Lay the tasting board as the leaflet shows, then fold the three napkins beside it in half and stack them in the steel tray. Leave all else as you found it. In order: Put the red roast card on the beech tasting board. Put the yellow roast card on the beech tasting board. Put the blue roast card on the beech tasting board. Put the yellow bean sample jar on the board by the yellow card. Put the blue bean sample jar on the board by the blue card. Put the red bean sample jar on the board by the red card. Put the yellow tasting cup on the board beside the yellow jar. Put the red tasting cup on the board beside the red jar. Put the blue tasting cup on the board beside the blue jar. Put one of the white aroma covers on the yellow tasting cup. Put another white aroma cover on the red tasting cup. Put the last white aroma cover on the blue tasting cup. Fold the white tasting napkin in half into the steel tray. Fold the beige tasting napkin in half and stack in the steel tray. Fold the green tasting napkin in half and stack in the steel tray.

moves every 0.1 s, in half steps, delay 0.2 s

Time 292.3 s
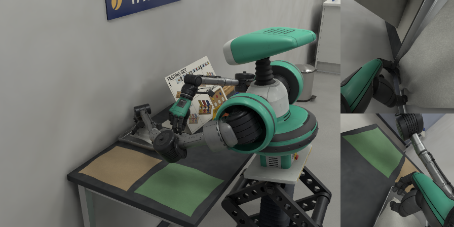C525 R507687614492599506449501414023t515528624i524565625m506566625r490541566l479539559e586659682 L454708659449582527459504409059t515489625i523413626m506416625r490460565l479461559e495669547

L500500500500500500500i501504500m500503500r500500497
L499500498r500499498l500499498
Li501504500m500502500
Lt500499500i500504500m500502500
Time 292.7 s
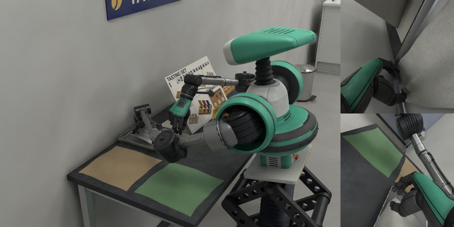C525 R507687614492599506449501414023t515528624i524565625m506566625r490541566l479539559e586659682 L454708659449582527459505409051t515484625i523416626m506420625r491460561l479461555e495669547

hold
Lt500498500i500504500m500502500l500500501
hold
Lr499500501
L497502499m500501500l500500501
Li501503500r500500502
L498504501l500501502
L500504500r500500502
Lm500501500
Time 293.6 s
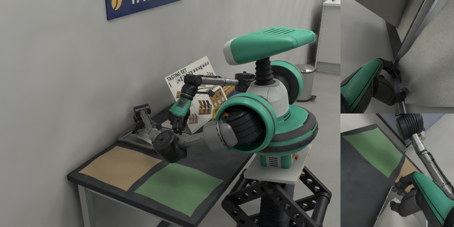C525 R507687614492599506449501414023t515528624i524565625m506566625r490541566l479539559e586659682 L454708659449582527459505409045t515482625i523419626m506424625r490459562l479460556e495669547

hold
Lr500500501
Ll501500501
Li497500499m498500500
hold
Li497500499
Li498500500
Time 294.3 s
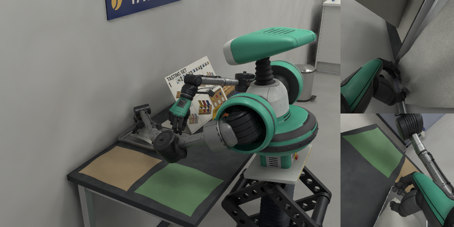C525 R507687614492599506449501414023t515528624i524565625m506566625r490541566l479539559e586659682 L454708659449582527459505409045t515482625i523420626m505425625r490460564l479461558e495669547

Li500500501
hold
Lt502501499i501500500
Lt502502499i501500500
Li502500499
Li503500500
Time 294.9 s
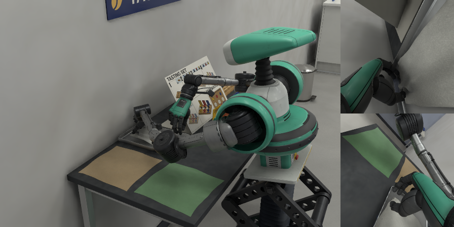C525 R507687614492599506449501414023t515528624i524565625m506566625r490541566l479539559e586659682 L454708659449582527459504409044t515481624i520420626m504425625r490460565l479461558e495669547

Lt501501501
Lt500500501
Lt499499501i501501501
L500504500t499498500i500501501
L498506501500500500500i498501501
L497506499502500499500i497501500
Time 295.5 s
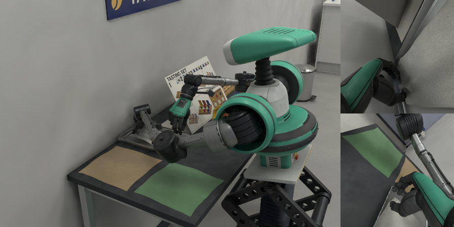C525 R507687614492599506449501414023t515528624i524565625m506566625r490541566l479539559e586659682 L454708659449582527459505409045t515483624i522420626m504425625r490460565l479461558e495669547

L497506499i497499500
L499506498504500498500i499499499
Lt502501501i501499499
L499504498504500498500t503502501
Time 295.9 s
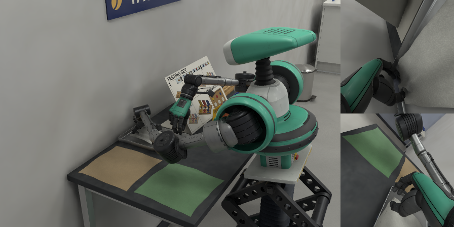C525 R507687614492599506449501414023t515528624i524565625m506566625r490541566l479539559e586659682 L454708659450582528459506409043t513481624i519421626m504425625r490460565l479461558e496669547

L497504499
L500500500498500501500t504502501i501500500
L500502500498500501500t505503500
hold
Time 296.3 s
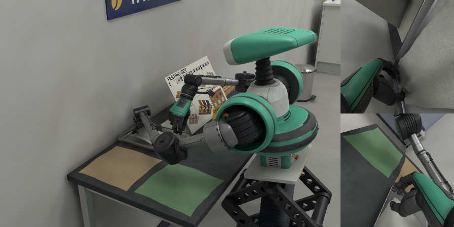C525 R507687614492599506449501414023t515528624i524565625m506566625r490541566l479539559e586659682 L454708659450581530459508409044t513481624i520420625m504425625r490460565l479461558e496670546

Lt505502499
Lt505501500
Lt506500500
hold
L500504500t506498501
L500506500t507497501
L500508500499500498500t507496501
L500508500
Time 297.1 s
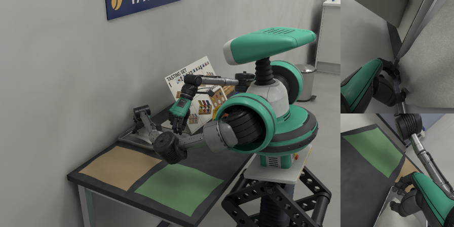C525 R507687614492599506449501414023t515528624i524565625m506566625r490541566l479539559e586659682 L454708659449581529459507409045t515482624i521420625m504425625r490460565l479461558e496670546

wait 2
Lt506497499
Lt506498498
Lt506500498
hold
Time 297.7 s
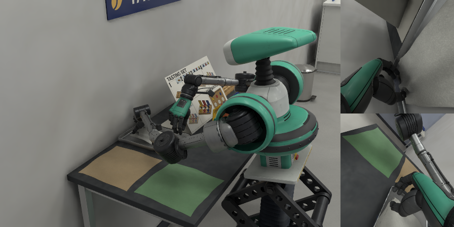C525 R507687614492599506449501414023t515528624i524565625m506566625r490541566l479539559e586659682 L454708659449581529459506409044t515481625i521420625m504425625r490460565l479461558e495669546

Lt506500500
L503506501500500500500t506499501
Lt507497502
Lt507496502
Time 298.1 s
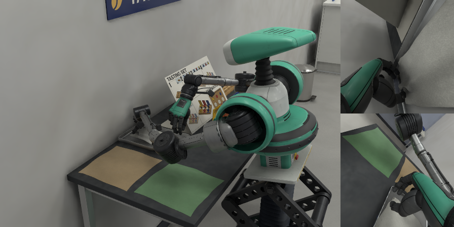C525 R507687614492599506449501414023t515528624i524565625m506566625r490541566l479539559e586659682 L454708659449581529458506409045t515482623i521420625m504425625r490460565l479461558e496669546

L500506500499500498500t507496502
L499508498497500499500t507495501
L500508500
Lt506497499
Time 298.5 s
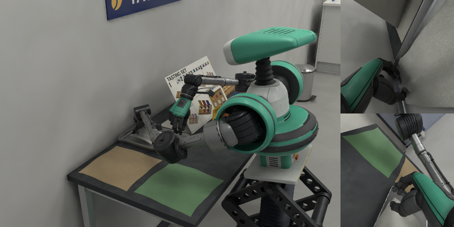C525 R507687614492599506449501414023t515528624i524565625m506566625r490541566l479539559e586659682 L454708659449581528458505409044t516481625i521420625m504425625r490460565l479461558e496669547

Lt506500498
Lt505504497
hold
Lt505504498
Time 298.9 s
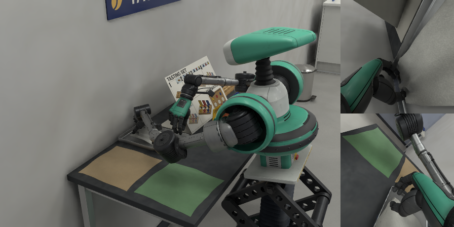C525 R507687614492599506449501414023t515528624i524565625m506566625r490541566l479539559e586659682 L454708659448581527458504409043t516481624i521420625m504425625r490460565l479461558e495669547

Lt504503500i500499501
Lt504502502
Lt501511502i501499501
Lt499509502i501498500
Lt498511501i501500500
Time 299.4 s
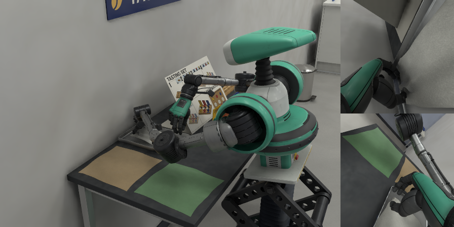C525 R507687614492599506449501414023t515528624i524565625m506566625r490541566l479539559e586659682 L454708659449581528458505409046t517484623i521420626m504425625r490460565l479461558e496669547

Lt498510500i500500499
Lt498510500
Lt498509500
Lt499507500i501502500
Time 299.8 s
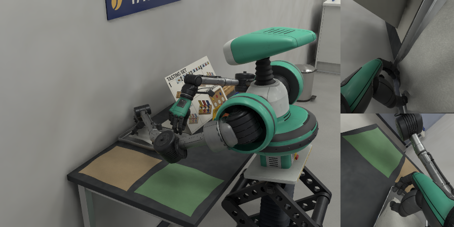C525 R507687614492599506449501414023t515528624i524565625m506566625r490541566l479539559e586659682 L454708659449581528458505409057t514494625i521419625m504425625r490460565l479461558e496669547

Lt500508499
Lt500507499i501503501
Lt501504499i501504501
hold
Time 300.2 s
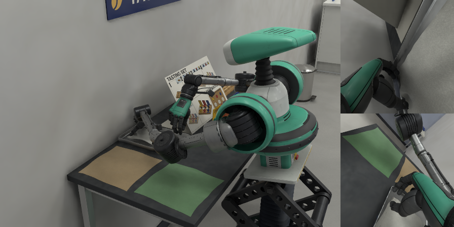C525 R507687614492599506449501414023t515528624i524565625m506566625r490541566l479539559e586659682 L454708659449581528458505409067t512504624i521419625m504425625r490460565l479461558e496669547

hold
hold
L496506493
L494506489500498500500
L493506488i501502499
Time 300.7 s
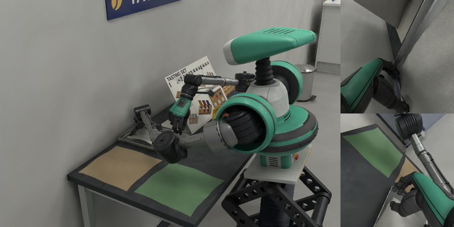C525 R507687614492599506449501414023t515528624i524565625m506566625r490541566l479539559e586659682 L454708659449581528458506409071t513508623i521420626m504425625r490460565l479461558e496669547

L492504489i502500499
L493504490
L493504490
L494504494i500502500
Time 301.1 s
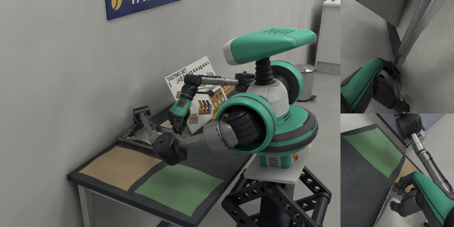C525 R507687614492599506449501414023t515528624i524565625m506566625r490541566l479539559e586659682 L453708657449581529459506409071t513508623i522419625m504425625r490460565l479461558e495670545

Li499504500
Li498504501
Li497504501
Li498504501
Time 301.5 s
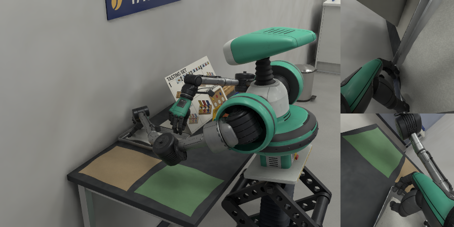C525 R507687614492599506449501414023t515528624i524565625m506566625r490541566l479539559e586659682 L452708657449581528459506409071t512508623i521419625m504425625r490460565l479461558e495670544

L499500498
L500492496i502501500
L499482494i503498499
L498468488499502498500t500501500i503497499
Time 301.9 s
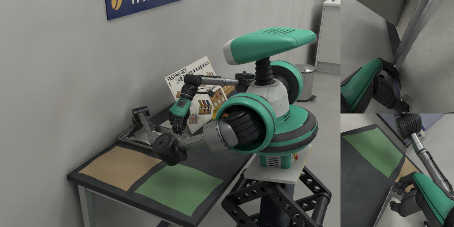C525 R507687614492599506449501414023t515528624i524565625m506566625r490541566l479539559e586659682 L452708656449581528459506409069t512508623i519422626m504425625r490460565l479461558e495670544

L496462480498504496500t499502500i501498499
L501504502500500500500t499502500i500499500
Lt499502500
Lt500502500
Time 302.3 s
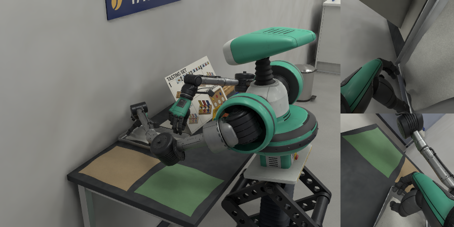C525 R507687614492599506449501414023t515528624i524565625m506566625r490541566l479539559e586659682 L451702653450582528458505409072t512510623i522420625m504425625r490460565l479461558e493668542

hold
hold
R494500494t500497500i500503500m500503500 L503492496t502492501i502488500m502485500r500500502l500500501
R487502489t500491500i500509500m500509500 L502484495t503493501i502483500m502477500
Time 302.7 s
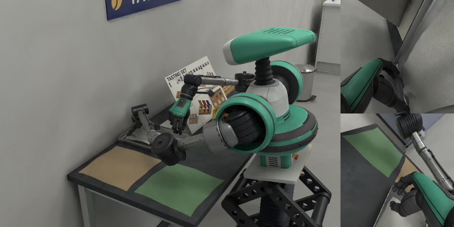C525 R507687614492599506449501414023t515528624i524565625m506566625r490541566l479539559e586659682 L452706655449582528459505409074t512512623i521420625m504425625r490460565l479461558e494669543

R479504482t500486500i500514500m500514500 L497472486t503500501i502481500m502475500r500500501
R471506475t500483500i500517500m500517500 L492466472t502507499i501485499m501481500
R457508466497500499500t500482500i500518500m500517500 L484468457495502496500i500491499
R449508459t500482500i500518500m500517500 L475476445493504490500i500496499
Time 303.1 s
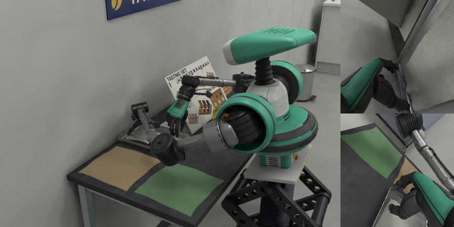C525 R503688612492599506449501414044t515518624i524576625m506576625r490541566l479539559e583660680 L452702653449582528459505409092t515508624i524400626m506401626r490460566l479461559e493669541

R444506455498502501500t500483500i500517500m500518500 L469482437492506489500
R443506453498502501500t500484498i500515499m500516500 L464488433492508489500
R440508453 L460490430492508489500
R440506453498500501500m500505500 L459490429489508488500
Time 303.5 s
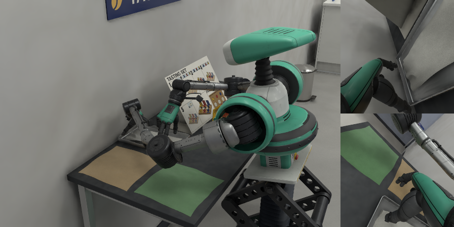C525 R492689603493600505448500414089t515495625i524599625m506599625r490541566l479539559e572661674 L447697642455586526456504410096t515512623i524394624m506393626r490460566l479461559e490666534

R442506456496502502500t500498500 L463492431489506488500
R445508457t500499500 L467492434490506490500
R445508457498500501500 L468494431490506490500
R444506455498500501500e456488451 L465492430492508489500
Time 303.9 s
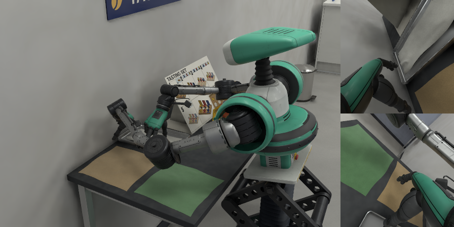C525 R480691594493600503448499415096t515488623i524606624m506606625r490541566l479539559e561662664 L439695627464591522451502413096t515512623i524394624m506393626r490460566l479461559e488664529

R448512453 L461500428492506489500
R455520449498502501500 L460506430493506490500
R459524445496500502500 L461516432494502494500e493486483
R463526443 L462522434496500497500
